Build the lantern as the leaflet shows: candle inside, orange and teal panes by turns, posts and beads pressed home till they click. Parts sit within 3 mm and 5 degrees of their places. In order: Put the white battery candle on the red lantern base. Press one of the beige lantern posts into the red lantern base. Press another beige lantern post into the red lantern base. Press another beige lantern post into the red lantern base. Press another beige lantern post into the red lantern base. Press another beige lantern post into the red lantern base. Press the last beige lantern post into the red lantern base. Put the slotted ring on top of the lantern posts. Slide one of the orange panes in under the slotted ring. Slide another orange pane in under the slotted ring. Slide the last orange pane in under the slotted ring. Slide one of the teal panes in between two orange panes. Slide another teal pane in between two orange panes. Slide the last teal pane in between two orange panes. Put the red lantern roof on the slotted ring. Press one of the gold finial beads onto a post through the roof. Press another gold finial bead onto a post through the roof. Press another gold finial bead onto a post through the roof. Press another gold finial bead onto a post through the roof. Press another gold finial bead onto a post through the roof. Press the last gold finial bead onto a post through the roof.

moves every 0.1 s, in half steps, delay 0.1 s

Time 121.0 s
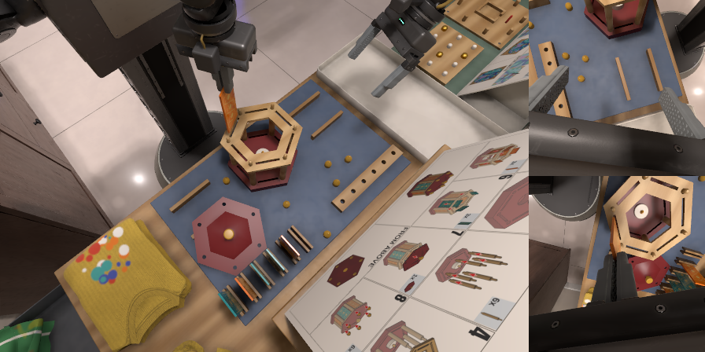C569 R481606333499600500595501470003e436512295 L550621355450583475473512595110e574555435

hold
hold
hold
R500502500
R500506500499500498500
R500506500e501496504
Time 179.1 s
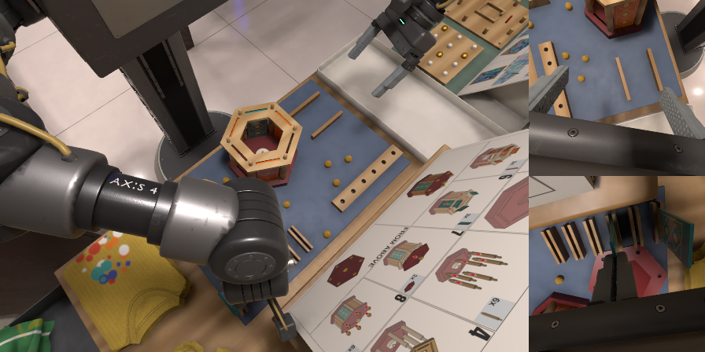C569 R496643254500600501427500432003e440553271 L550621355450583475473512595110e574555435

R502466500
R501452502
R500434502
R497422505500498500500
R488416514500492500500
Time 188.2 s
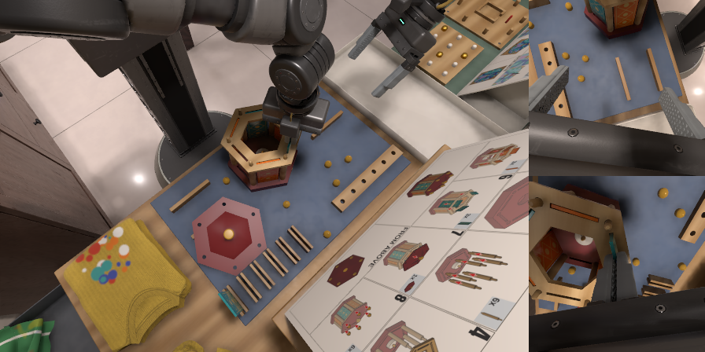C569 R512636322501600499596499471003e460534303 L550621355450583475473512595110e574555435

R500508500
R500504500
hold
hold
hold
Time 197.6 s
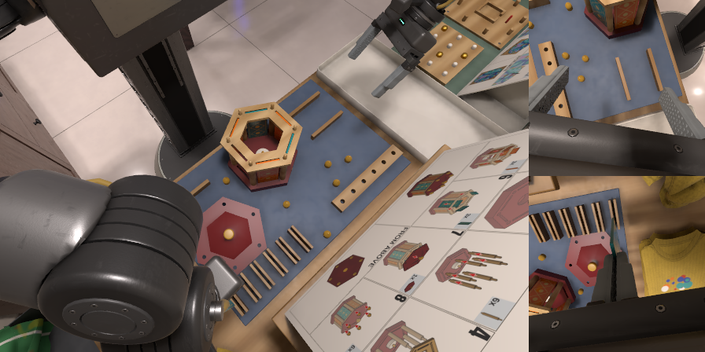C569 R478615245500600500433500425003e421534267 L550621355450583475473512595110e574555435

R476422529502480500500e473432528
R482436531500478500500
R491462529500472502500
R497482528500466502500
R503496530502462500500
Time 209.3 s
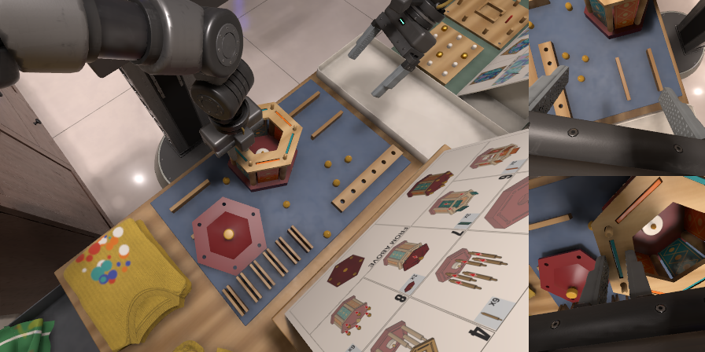C569 R484638317501600500574499567022e445527288 L550621355450583475473512595110e574555435

R499460496500500500504
R497464477501508502500
R496478456503518505509
R494498439504524507500
R493512428504528509506
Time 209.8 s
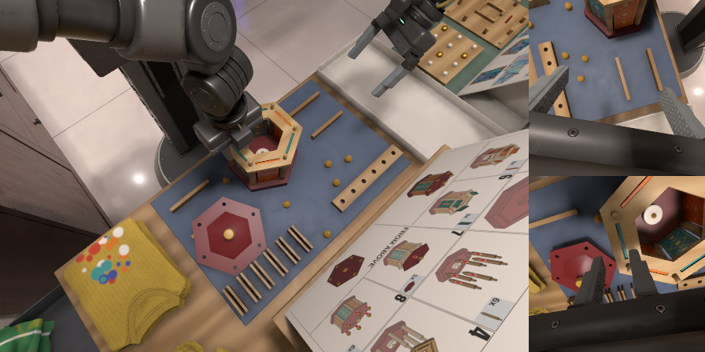C569 R483631311499600502579500561031e438524285 L550621355450583475473512595110e574555435

R492516422504530509500e476536455
R492514422504532507505
R492512424504530507500e477538459
R494512424504530507504e482542463
R495520429504528507500
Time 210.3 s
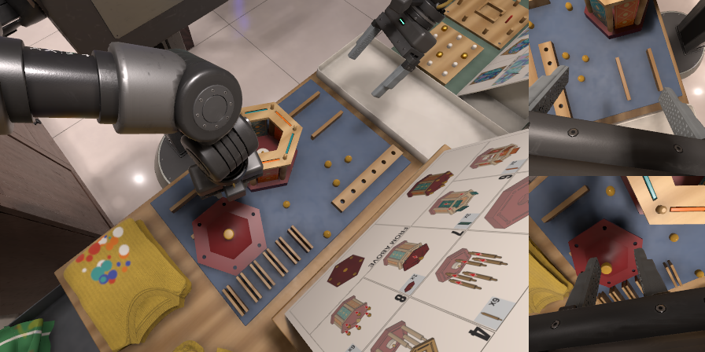C569 R481634290492599508593504537046e432534274 L550621355450583475473512595110e574555435

R495530437502524507500e494548472
R493548453501514504500
R493566469
R493572480e503562480
R494568484e499568479
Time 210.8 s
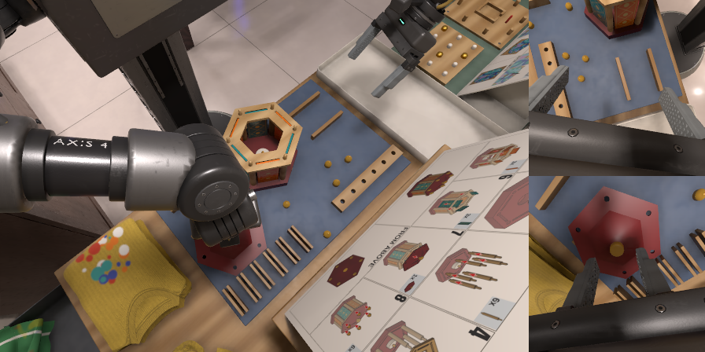C569 R480647277490599511597508523046e432548267 L550621355450583475473512595110e574555435

R492560492
R492550498
R495538503
R495530505
R497522503
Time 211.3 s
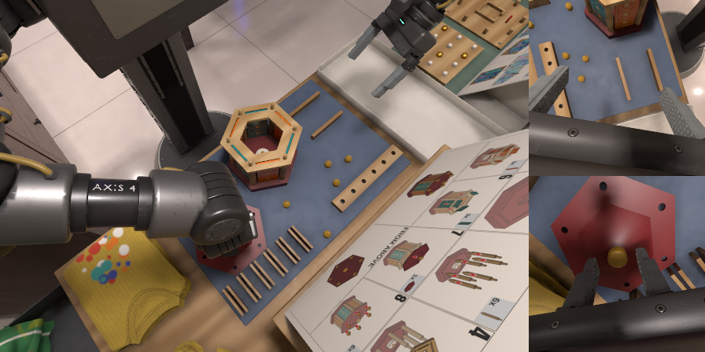C569 R478661276490599511597507523046e432559265 L550621355450583475473512595110e574555435

R498514501
hold
hold
hold
R500500500500500500460
R500500500500500500460
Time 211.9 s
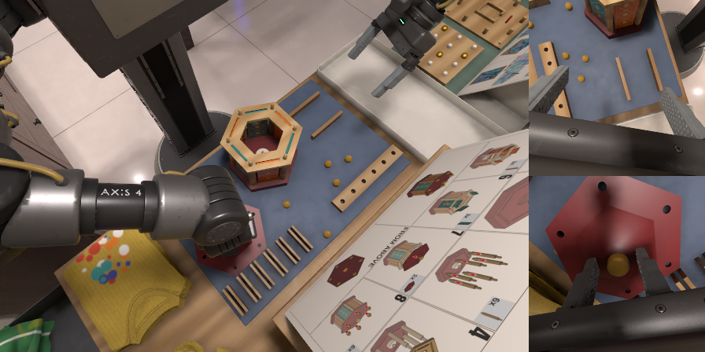C569 R478663276490599511597507523046e433560265 L550621355450583475473512595110e574555435

R500500500500500500460
hold
hold
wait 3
R500494502
R500486502
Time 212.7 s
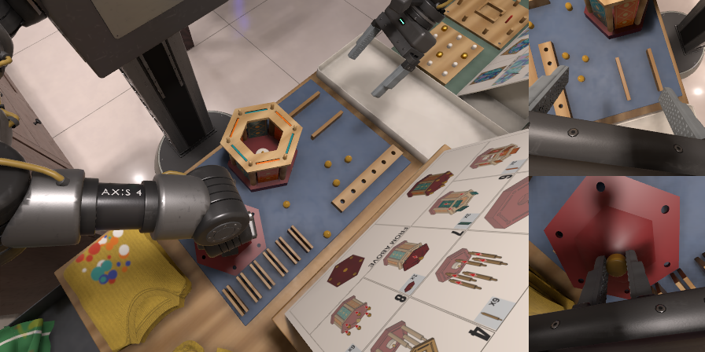C569 R478663276490599511597507523022e433560265 L550621355450583475473512595110e574555435

R500472500
R500460500500502500500
R500448500498510500500
R500438502496518499500
R500430502495524497500
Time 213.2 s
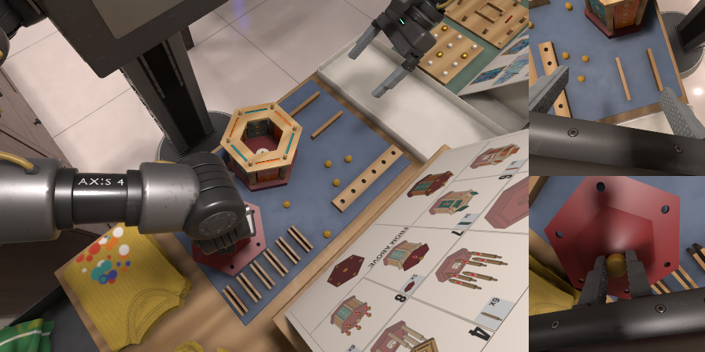C569 R478652276491599510598507516022e429552264 L550621355450583475473512595110e574555435

R498424501493530496500
R498426501493532496500
R500430502493530496500e478452505
R500430502493530496500
R499430504493530496500
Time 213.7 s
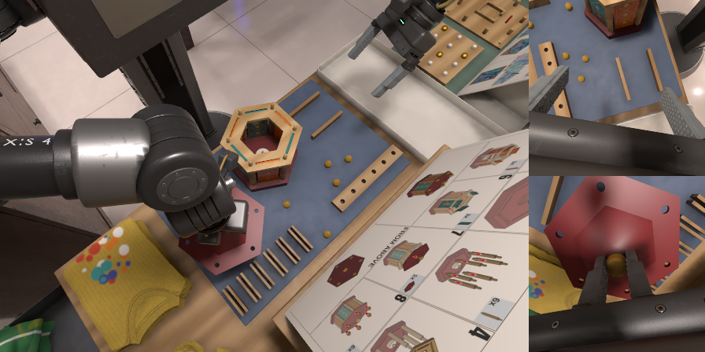C569 R478632276497600504599503488022e422540265 L550621355450583475473512595110e574555435

R502438509492530498500
R506448518492526498500
R514466536496514499500
R520480552498504500500
R522494561
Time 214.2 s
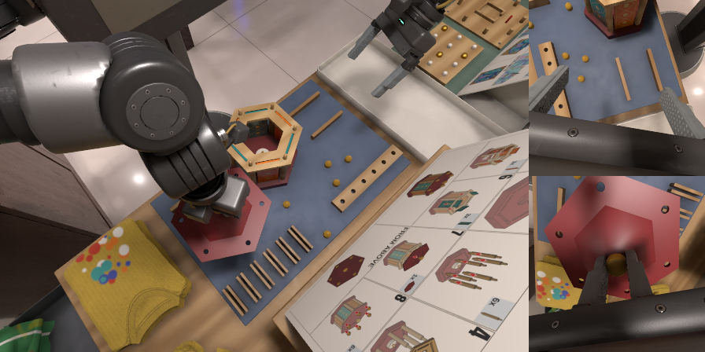C569 R480621284500600500595500470022e423533269 L550621355450583475473512595110e574555435

R525500566e538494523
R525500568
R523498567
R523498567
R527498568
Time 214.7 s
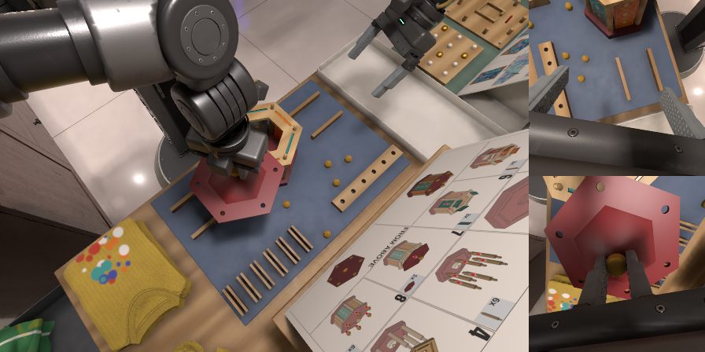C569 R487621301500600499595500470022e434532276 L550621355450583475473512595110e574555435

R527500568
R527500568e543496537
R525500568
R523498567
R521498559
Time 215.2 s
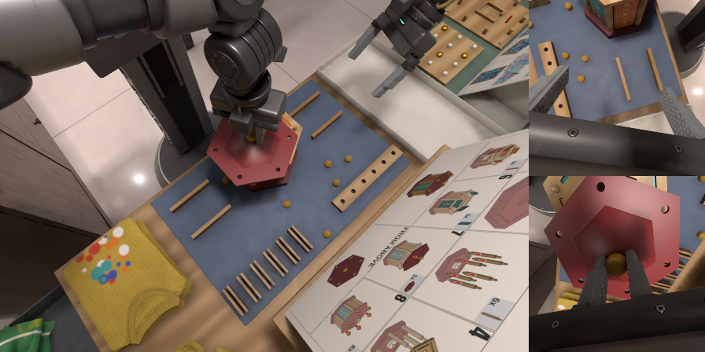C569 R493621320499600499595500470022e446532286 L550621355450583475473512595110e574555435

R519500550
R512510536
R505518522
R502522509
R500522502
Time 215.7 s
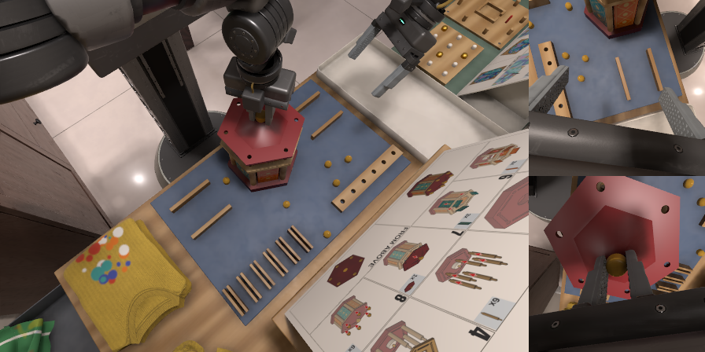C569 R497624328500600499595500470022e452535291 L550621355450583475473512595110e574555435

R500516500
R500510500
hold
hold
hold
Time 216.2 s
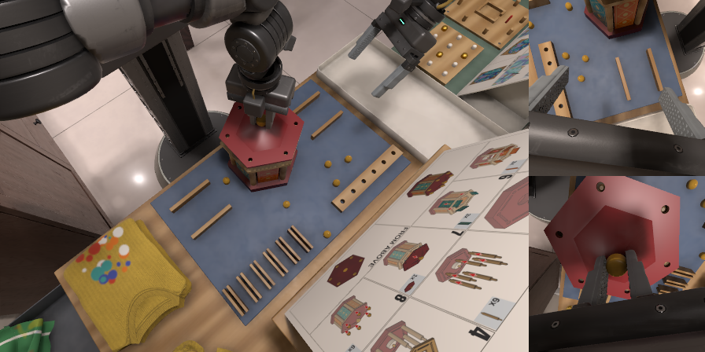C569 R497627328500600500595500470022e453537290 L550621355450583475473512595110e574555435

hold
R500500498
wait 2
R500502500
R500504500
R498506500
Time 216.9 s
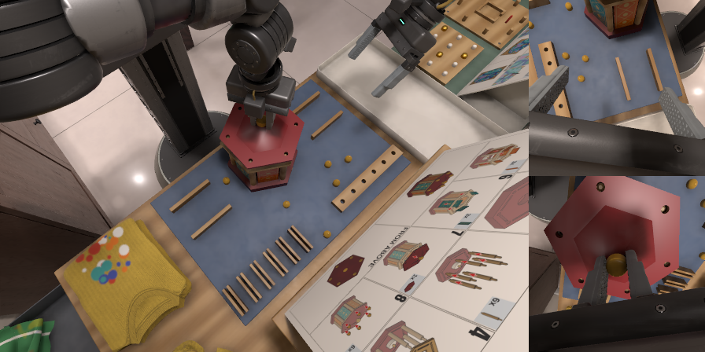C569 R497628328500600500595500470022e453537290 L550621355450583475473512595110e574555435

R498506500
R500506500
hold
hold
hold
R498502500e500496502
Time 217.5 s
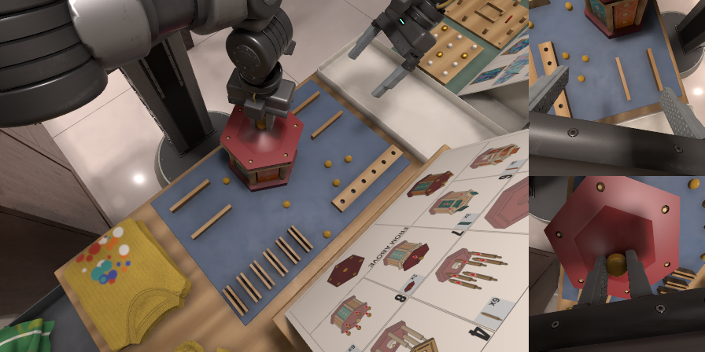C569 R497629328499600500595500470022e454538290 L550621355450583475473512595110e574555435

R498508500
R500510500
R500508500
R500506500
hold
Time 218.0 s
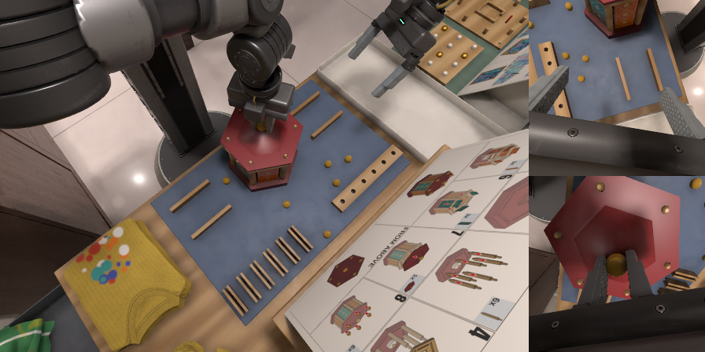C569 R497631328499600500595500470022e454539290 L550621355450583475473512595110e574555435

hold
hold
R500502500500500500515
R500502500500500500511
hold
hold
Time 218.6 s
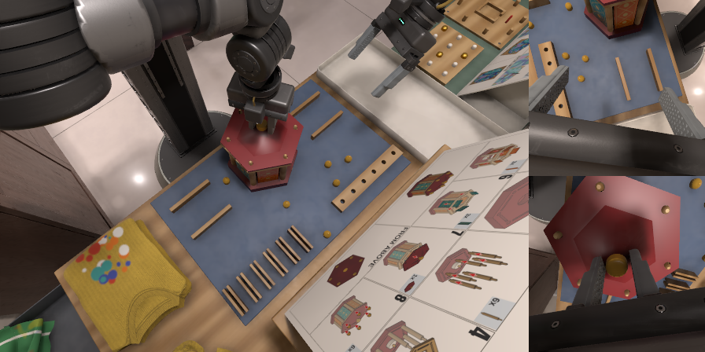C569 R497632328500600499595500470036e454539290 L550621355450583475473512595110e574555435

hold
hold
R500492500
R500482500
R497470497
R489464493502502500500
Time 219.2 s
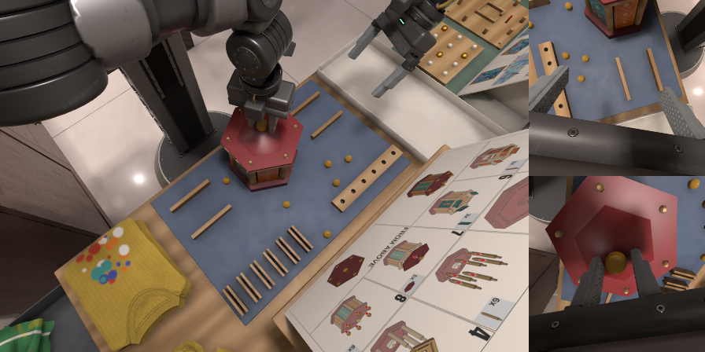C569 R497628327500600499595500470033e453537290 L550621355450583475473512595110e574555435

R472476481507512498500
R454490468512520493500
R444502460513524491500
R440504457514526491500e418514429
R440504459514526493500
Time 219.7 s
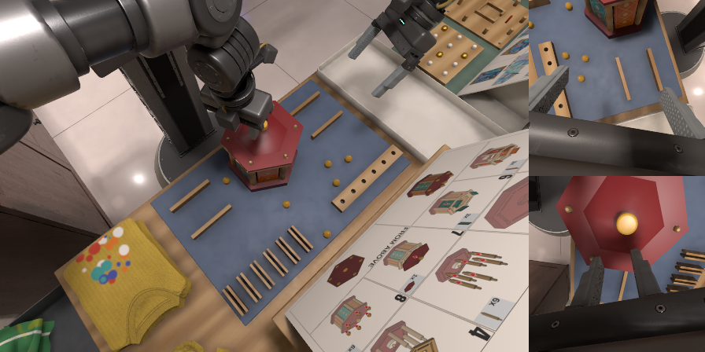C569 R487625320506600507590498456033e441537278 L550621355450583475473512595110e574555435

R440504459514526493500
R440504457514526491500
R439504452514524491500
R443508455514524493500
R447512463512524493500
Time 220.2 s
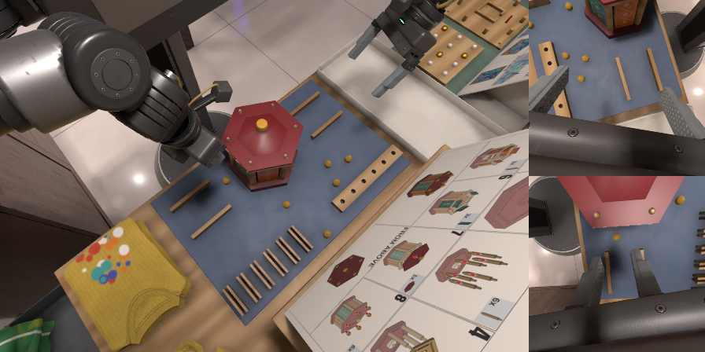C569 R469627307517597519575499434033e409545259 L550621355450583475473512595110e574555435

R462524477510518494500
R480538489507512498500e466532486
R500556502
R511568513
R516576518
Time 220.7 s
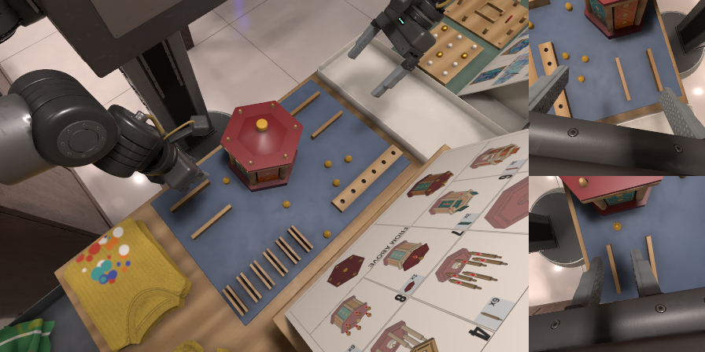C569 R465638305522595522568501427033e403556254 L550621355450583475473512595110e574555435

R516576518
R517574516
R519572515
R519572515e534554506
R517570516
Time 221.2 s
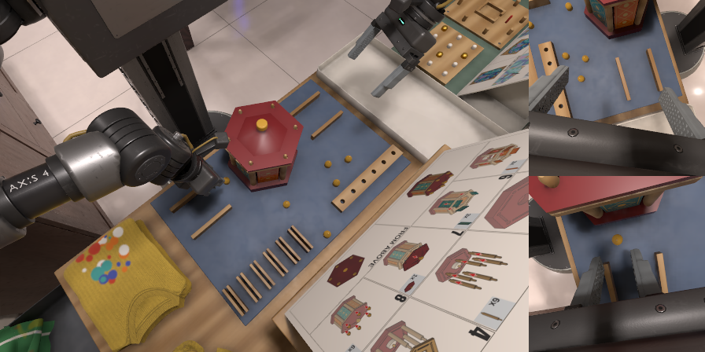C569 R470659310522595522568501427033e413572255 L550621355450583475473512595110e574555435

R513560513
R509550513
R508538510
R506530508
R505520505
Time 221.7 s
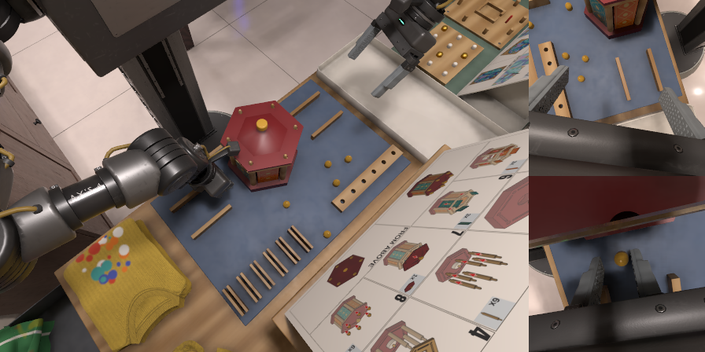C569 R473672313522595522568501427033e418583257 L550621355450583475473512595110e574555435

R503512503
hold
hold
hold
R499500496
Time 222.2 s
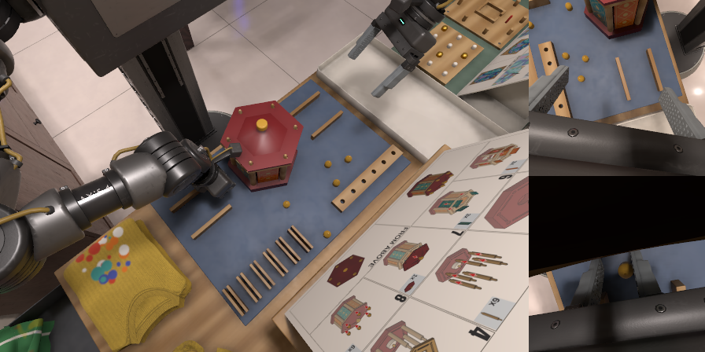C569 R473673313522595521568501427033e418584257 L550621355450583475473512595110e574555435

R500500492
R500500492
R500500492
R500500492
R500500492
